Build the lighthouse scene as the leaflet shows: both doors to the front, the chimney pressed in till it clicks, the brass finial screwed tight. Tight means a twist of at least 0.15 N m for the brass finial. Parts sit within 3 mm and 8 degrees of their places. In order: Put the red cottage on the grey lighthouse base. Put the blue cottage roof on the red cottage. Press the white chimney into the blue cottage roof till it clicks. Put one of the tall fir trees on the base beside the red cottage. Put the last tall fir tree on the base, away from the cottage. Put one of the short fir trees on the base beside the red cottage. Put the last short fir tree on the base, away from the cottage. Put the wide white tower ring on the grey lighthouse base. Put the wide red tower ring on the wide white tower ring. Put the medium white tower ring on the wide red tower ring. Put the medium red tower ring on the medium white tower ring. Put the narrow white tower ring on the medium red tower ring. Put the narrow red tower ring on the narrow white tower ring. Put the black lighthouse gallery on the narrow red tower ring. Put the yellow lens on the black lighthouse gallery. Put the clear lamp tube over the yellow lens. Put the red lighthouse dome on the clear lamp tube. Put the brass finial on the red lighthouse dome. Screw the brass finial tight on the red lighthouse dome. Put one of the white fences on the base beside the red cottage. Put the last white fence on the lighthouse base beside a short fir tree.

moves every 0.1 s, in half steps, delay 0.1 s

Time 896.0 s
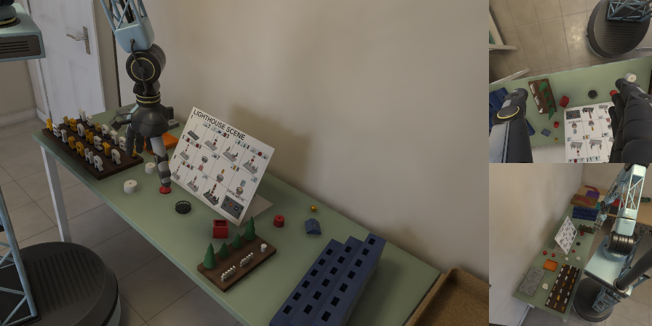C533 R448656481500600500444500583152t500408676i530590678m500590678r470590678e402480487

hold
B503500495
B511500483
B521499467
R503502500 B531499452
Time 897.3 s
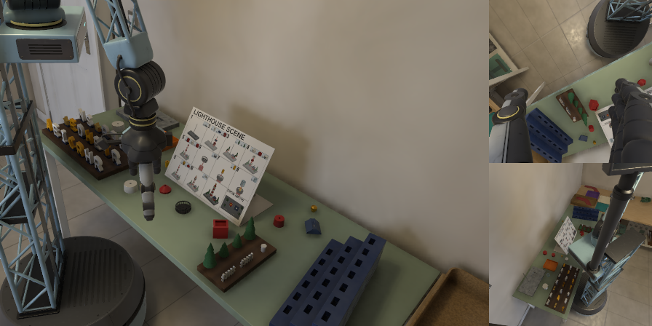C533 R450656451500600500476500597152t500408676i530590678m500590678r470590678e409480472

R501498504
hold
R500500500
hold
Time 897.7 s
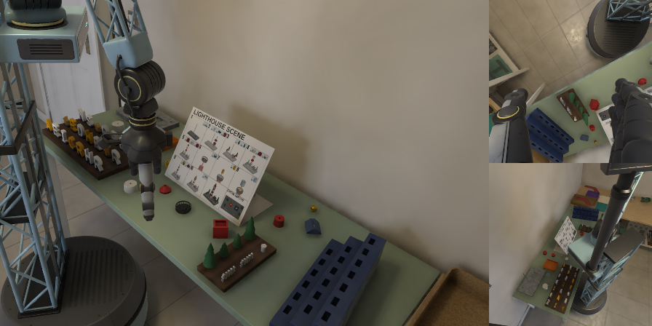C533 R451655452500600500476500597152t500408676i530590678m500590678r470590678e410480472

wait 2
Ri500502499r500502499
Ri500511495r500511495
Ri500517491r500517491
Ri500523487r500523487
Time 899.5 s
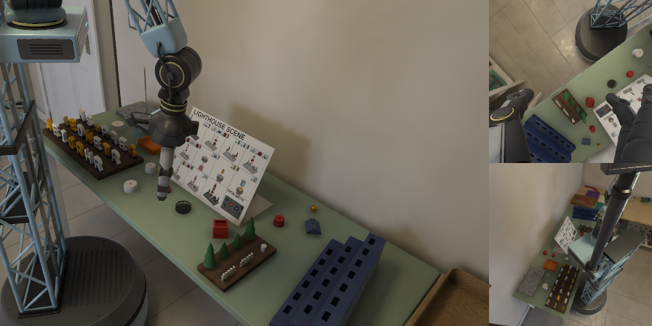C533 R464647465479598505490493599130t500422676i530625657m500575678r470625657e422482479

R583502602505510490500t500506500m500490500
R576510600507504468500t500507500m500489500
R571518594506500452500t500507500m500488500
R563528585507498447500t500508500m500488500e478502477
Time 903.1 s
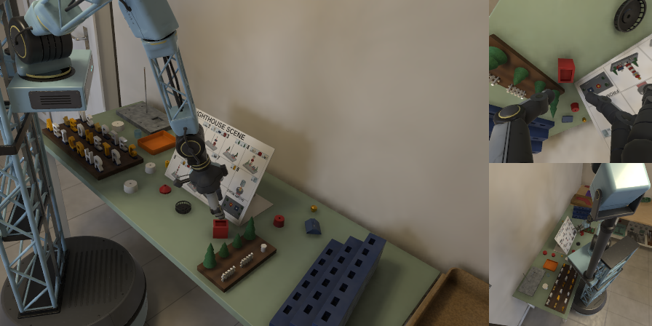C533 R495710506533593516487487598056t500459676i530625657m500538678r470625657e438537482

R500540500e497542500
R500534500e493536498
R499522498e494524500
R498510501e497512500
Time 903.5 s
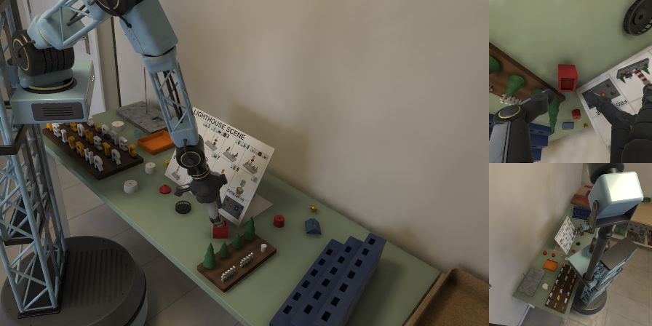C533 R495718506533593516488487598056t500459676i530625657m500538678r470625657e437544482

hold
hold
hold
R503516500
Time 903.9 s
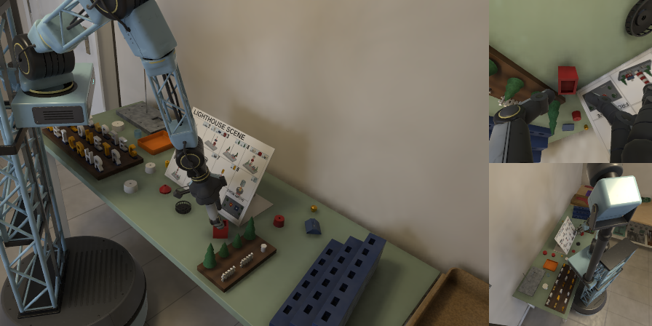C533 R495718506533593516487487598056t500459676i530625657m500538678r470625657e437544482

R507530502
R508540501
R507540499t500501500m500499500
R503534500
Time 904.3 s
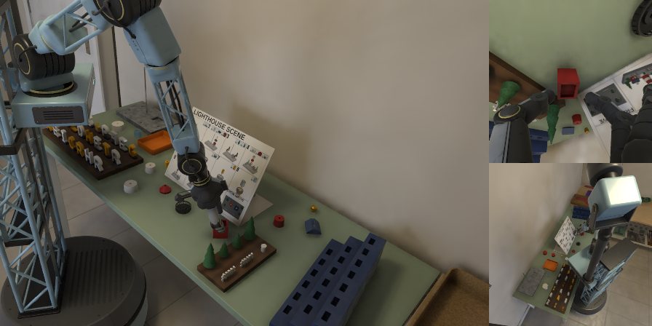C533 R497725506533593516487487598056t500459676i530625657m500538678r470625657e441550482

R500524503t500503500i500498502m500495500r500498502
R500514503498502501500t500501500i500501500m500499500r500501500
R500506500t500504500m500497500
Rt500505500m500496500
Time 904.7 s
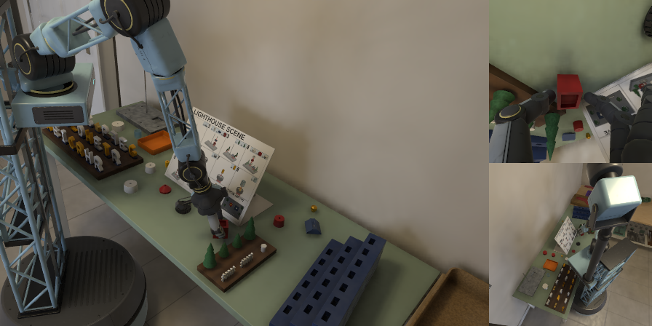C533 R497729506533593516488487598052t500461676i530625657m500535678r470625657e444553484

hold
Rt500505500m500496500
Rt500505500i500501499m500496500
Rt500505500m500496500r500501499
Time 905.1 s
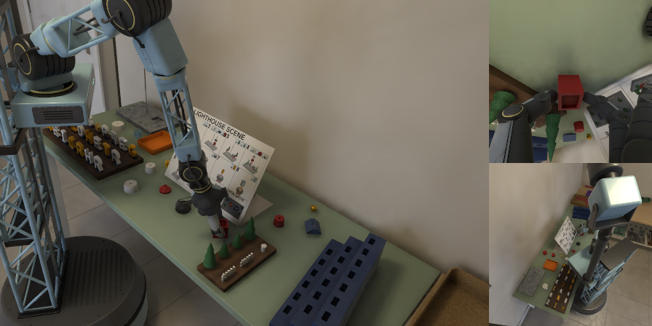C533 R497729506533593516488487599042t500466676i530624658m500531678r470624658e445553484

Rt500501500m500496500
R498496501t500502499i500501499
R497480505500498500500t500505499i500498502m500493498r500498502
R491462513500494500500t500508498i500493505m500489497r500493505
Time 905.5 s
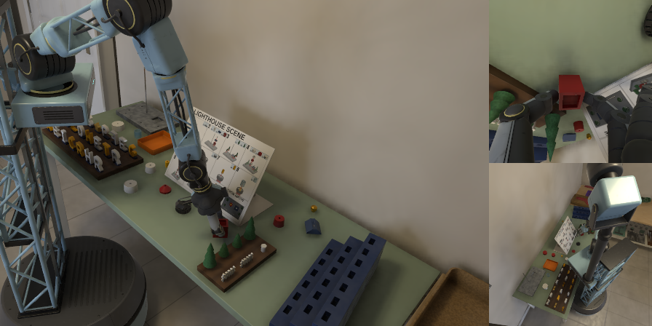C533 R497728507532593516488487598039t500467676i530623659m500529678r470623659e444552484

R472448538501484502500i500490508r500490508
R453446562500474503500t500509498i500491507m500489497r500490507
R442450579500468506500i500495504m500489497r500495504
R437456592498464507500i500498501r500498501
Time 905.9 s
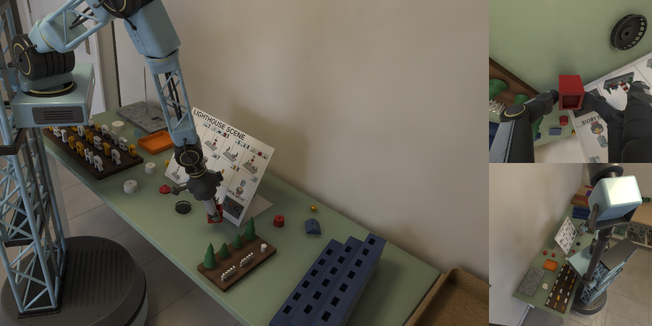C533 R488717518528594520472488595038t500468676i530610669m500529678r470608670e438541488

R432464596498460507500t500508498i500499501
R432470599499458508500
R432476601498458510500i500496502r500503498
R432476601497458508500i500498501
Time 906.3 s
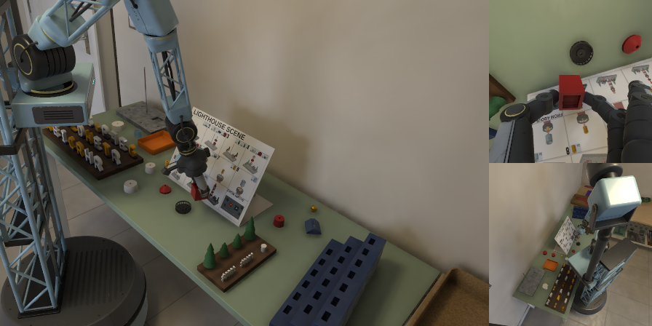C533 R473710538516595525446488584037t500468676i530608670m500529678r470603673e438533499

R431478607497458508500i500498501
R431480607495458510500i500496502
R432484601494458508500
R432484601494460508500
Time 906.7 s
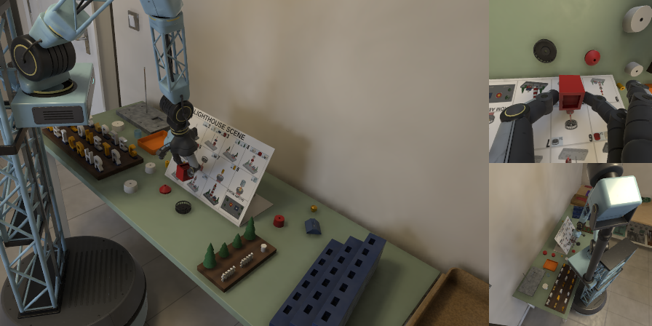C533 R458706559504597524424487564037t500468676i530603673m500529678r470605672e442526518

R432482596492462507500i500496502
R434480589492464507500
R434478589492466507500i500496502
R432476593492464507500
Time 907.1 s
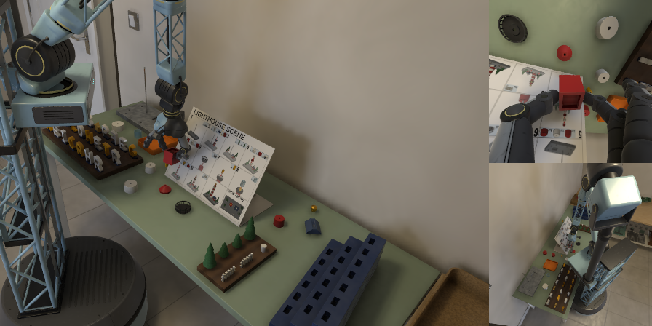C533 R443702578494598518411487543037t500468676i530599674m500529678r470605672e442520541

R432476599493462504500
R433478606497460503500i500498501
R440484611500460503500
R451490608503460500500
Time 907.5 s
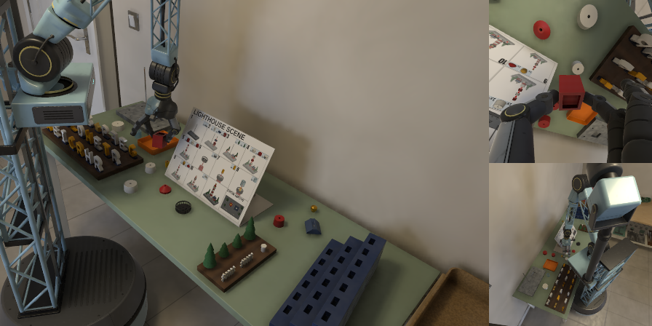C533 R429697600489599512402487516037t500468676i530597676m500529678r470605672e438517561

R459498615508460501500
R463506622511460501500
R471512623513462502500
R479514619513462502500
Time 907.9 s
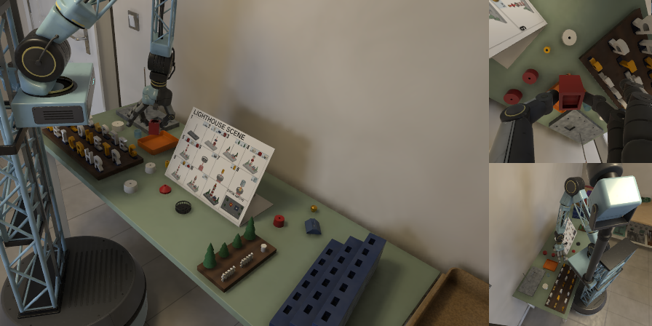C533 R421698624485598514402486486037t500468676i530597676m500529678r470605672e441522574

R484516619513462502500
R486518621514464504500
R485520624512466505500
R484524625511468504500
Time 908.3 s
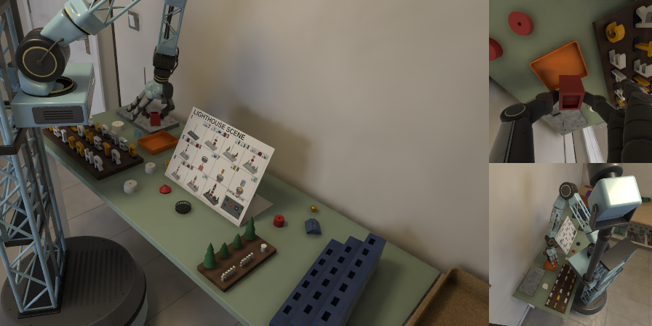C533 R417702650478596516410486459037t500468676i530597676m500529678r470605672e453537581

R483526624510468502500
R483530624508468503500
R487532622510470505500
R490534623510470505500
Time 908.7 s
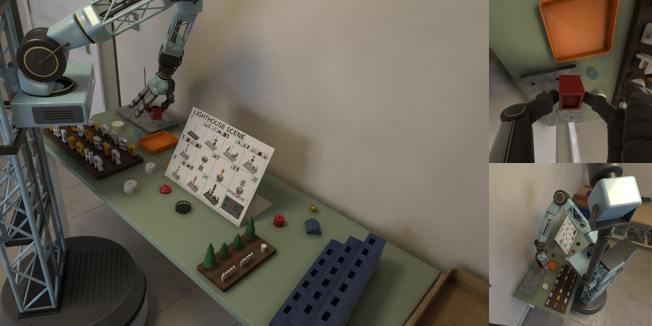C533 R413708676471594515422486439037t500468676i530597676m500529678r470605672e462558592

R489536613507472502500
R488540593504478502500
R490542564504484502500
R496540535
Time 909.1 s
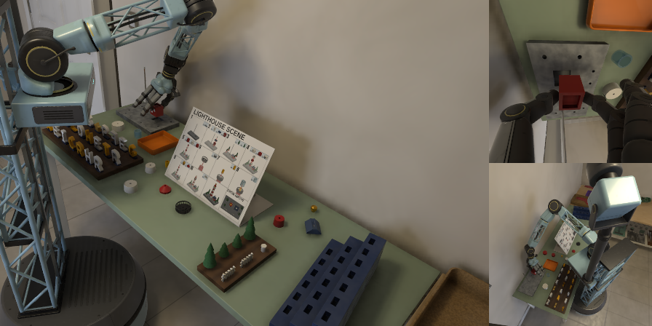C533 R410716696466593512435486426037t500468676i530597676m500529678r470605672e464578604

R499528514503498500500
R500512503
hold
R502498499502500499500
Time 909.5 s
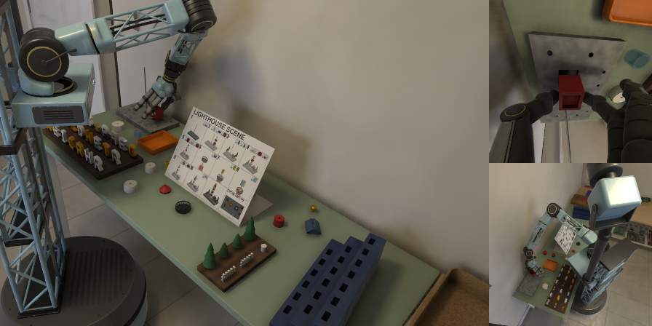C533 R410720698465593513436486425037t500468676i530597676m500529678r470605672e465582605

hold
R502504499
R503512497
R503516497
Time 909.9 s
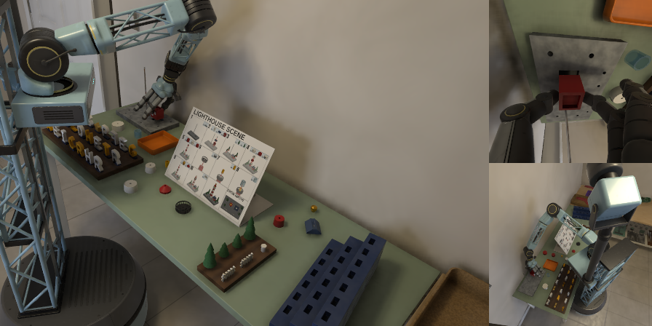C533 R411721698466593513436487425037t500468676i530597676m500529678r470605672e465582606

R502518499
R500520500
R500520500
R502516499
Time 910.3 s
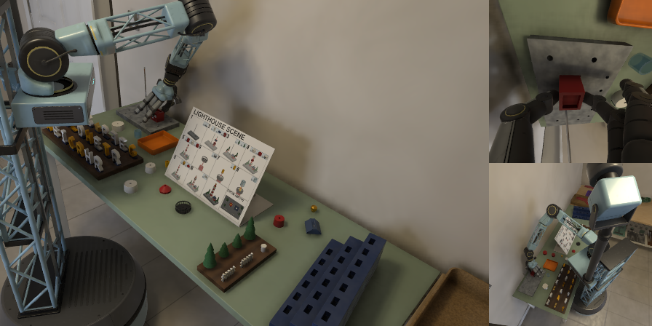C533 R411726698466593513436487424037t500468676i530597676m500529678r470605672e465585607

R502506499502502499500
hold
hold
R500502500t500505499i500499500m500491498r500502498
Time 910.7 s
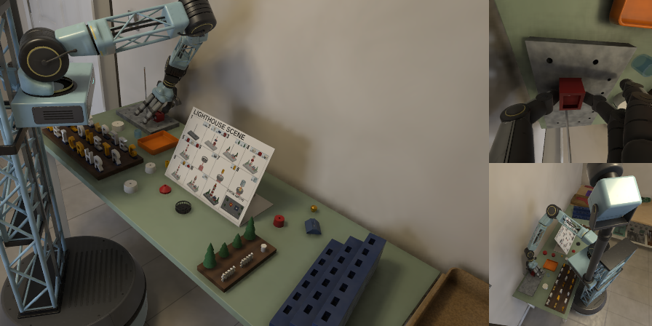C533 R411726698466593514435488425037t500469676i530597676m500529678r470605672e464585607

R500502500500502500500t500502500m500497500r500501499
R502502499t500499500i500501500m500501500r500501500
R502502499500498500500i500501500
Rt500499500
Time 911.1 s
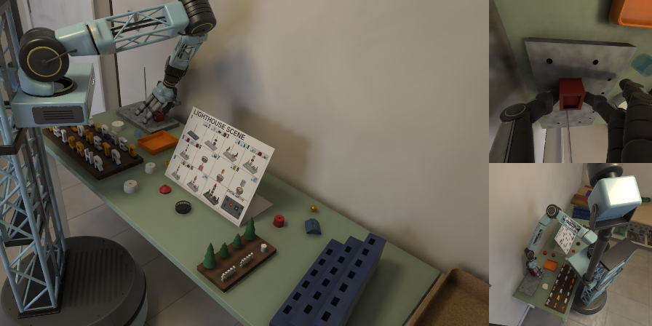C533 R411727698466593514435488425040t500468676i530597676m500531678r470603673e465585607

Rt500499500m500500499
Rt500496500i500502499m500502500
Rt500494500i500510494m500505500r500508495
Ri500516491r500514490
Rt500497500i500516490r500515489
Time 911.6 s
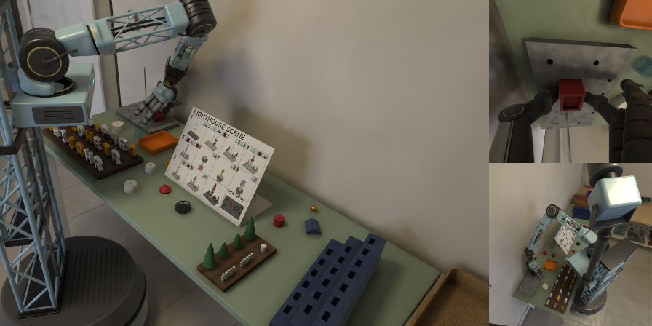C533 R411727698466593514435488425047t500464676i530602673m500534678r470609670e465585607

R500496500i500514490m500501500r500511491
R502478499r500508493
R506456492500504500500t500498500m500502500
R522438468497514500500t500494500i500506495m500505500r500505496e506442452
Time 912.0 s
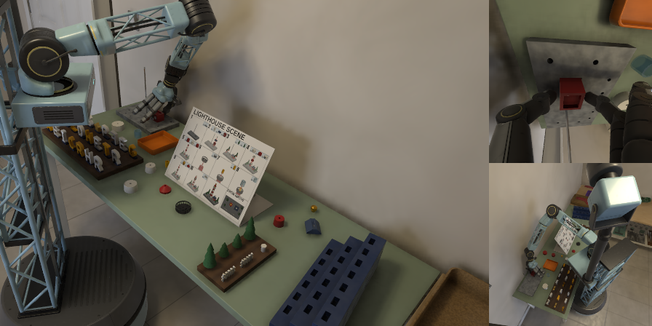C533 R411724697466593514435488425051t500462676i530615665m500536678r470620661e465582605

R542430442497524500500t500491500i500506495m500509500
R558430423496530498500t500491500m500509500r500505496
R564434412496536498500i500505496r500502498
R568442407496538498500i500505496
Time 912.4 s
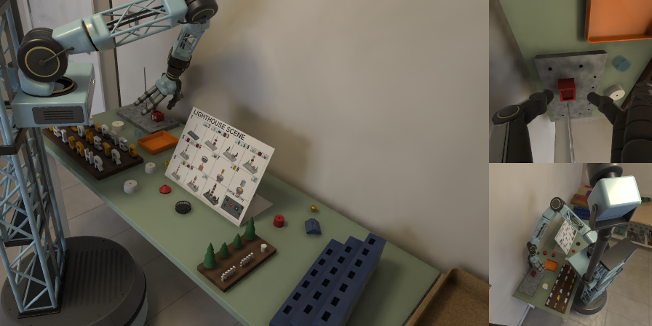C533 R421709685471594518422488438067t500454676i530618663m500544678r470625657e465563589

R572446406496540498500i500505496r500501499
R576448408493540498500i500505495
R576448410493540498500r500503497
R579448413492540499500i500504496
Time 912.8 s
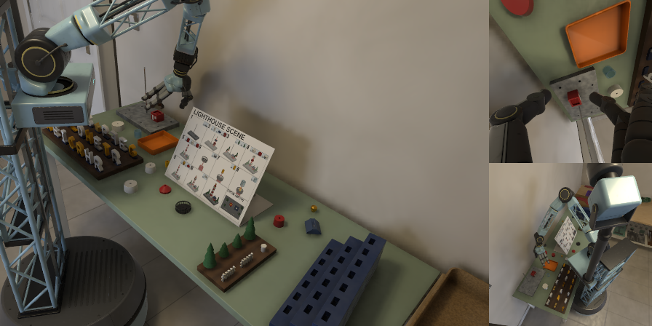C533 R437698666479595523407488465071t500452676i530621660m500546678r470623659e461545570

R581450417492540499500
R585452421490540501500r500503497
R589452423489540499500
R592452423489540499500i500505496
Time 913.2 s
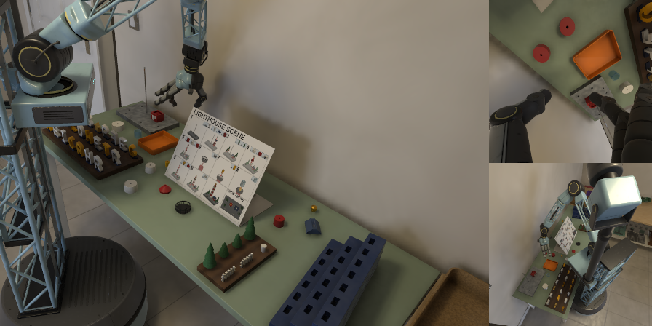C533 R454687649486596522401487494071t500452676i530622660m500546678r470622659e454534555

R591454424489540502500
R595460423489540502500i500503497
R601466421489540502500
R601474421490540504500
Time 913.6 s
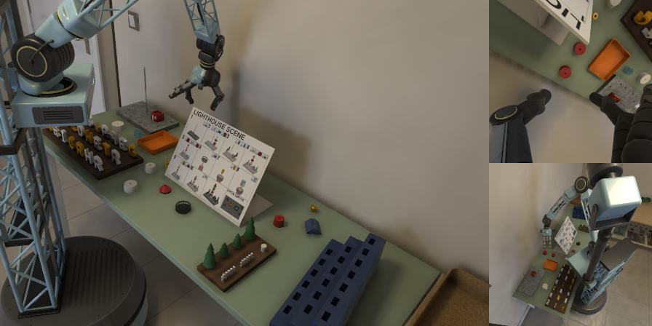C533 R475678633491598518404487525071t500452676i530625656m500546678r470622659e449528544

R601480421490538504500
R601490421490536504500
R601500421491534505500
R599508419493532504500
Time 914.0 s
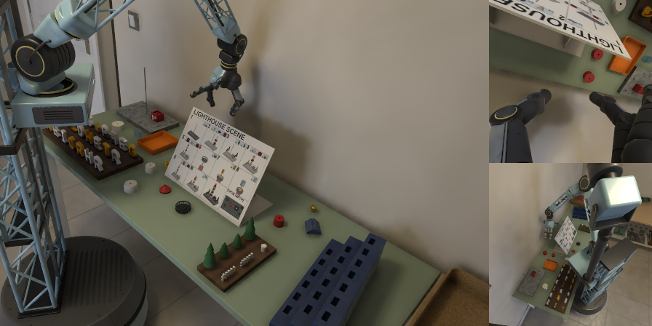C533 R496674616492599514415486551071t500452676i530625656m500546678r470622659e450530537

R598510415493530504500
R594510413494528502500
R593514412496528501500
R592518407496528501500
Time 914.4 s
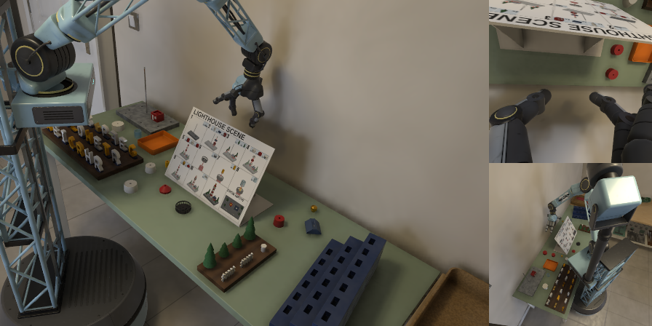C533 R517677599492599512429486569071t500452676i530625656m500546678r470622659e455537531

R588520406497526503500
R586522401498524501500
R585524397499524498500
R583528397499524498500
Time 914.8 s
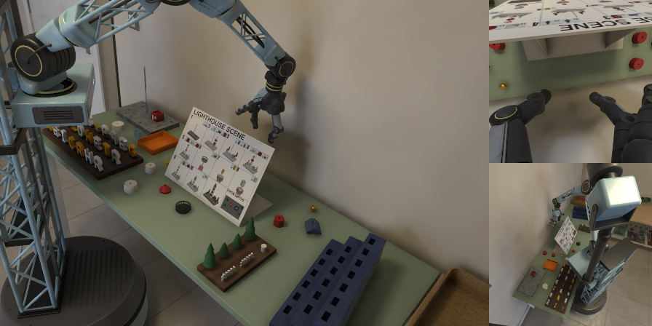C533 R536681579492599512443485581071t500452676i530625656m500546678r470622659e460547524

R578532401499526498500e522556465
R575536400499526498500e522560465
R572540400499528498500e521562469
R570546400499528498500
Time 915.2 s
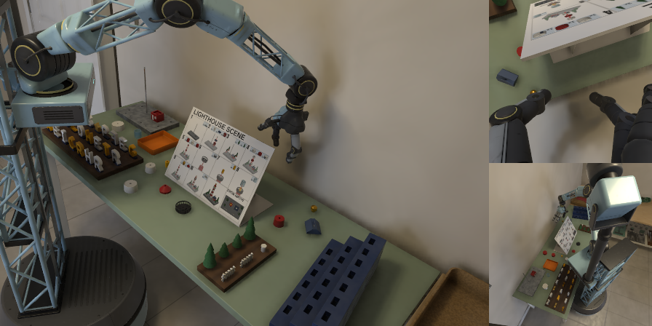C533 R553688558494599513459486590071t500452676i530625656m500546678r470622659e465560517

R567554403499530498500
R565560407500530497500
R562566407497530497500
R558576408497530497500
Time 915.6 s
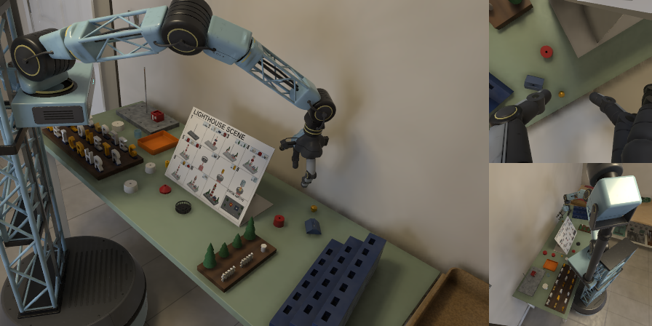C533 R567699538496599514480485597071t500452676i530625656m500546678r470622659e470578513

R551584416499528498500
R540584433499524498500
R530576453499518496500
R519562476499510496500
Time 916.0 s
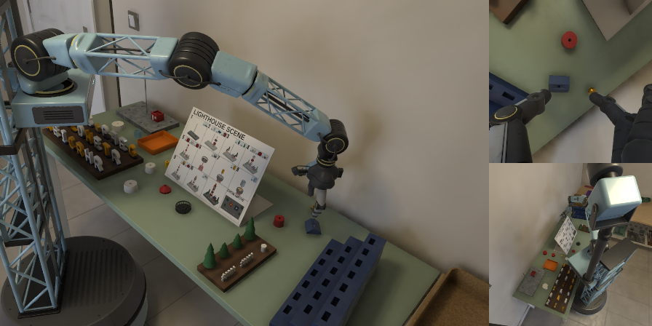C533 R577716521499599514499486599071t500452676i530625656m500546678r470622659e474600512

R508546491
R504524502
R501506502499500498500
hold
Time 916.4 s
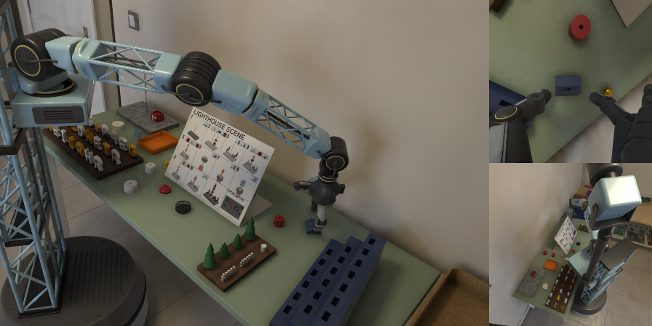C533 R579724519500599514502486599071t500452676i530625656m500546678r470622659e475606513

hold
R500514503
R500528503
R498538501
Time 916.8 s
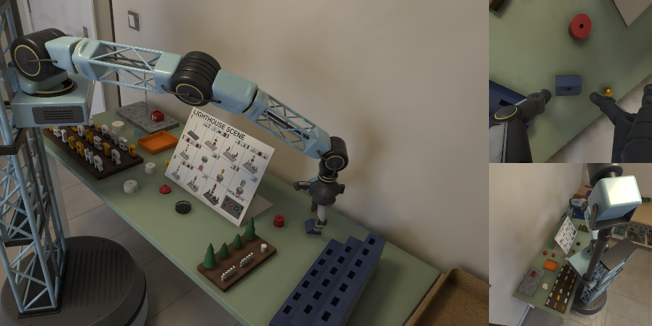C533 R579726519501599514502486599071t500452676i530625656m500546678r470622659e475608514

R500536500500498500500t500502500m500498500r500503498
R500530500i500499501
R500524500t500505500i500496504m500493500r500499500
R500514500t500503500i500500501m500498500r500501499
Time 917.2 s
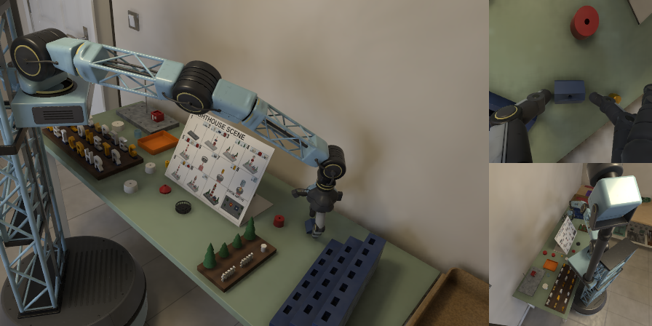C533 R579733519500599514501486599069t500453676i530625657m500545678r470624658e475614515

R501508502t500505500m500496500
Rt500505500m500495500
hold
R498506504t500505500m500495500
